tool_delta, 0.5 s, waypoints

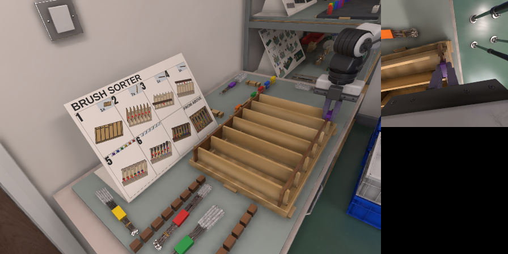R 399 417 588, 0 100 0, 75 0 -66, 12. Base. Camera 1308, -6 58 81, 99 10 0

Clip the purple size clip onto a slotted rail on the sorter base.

R500500502500500500514
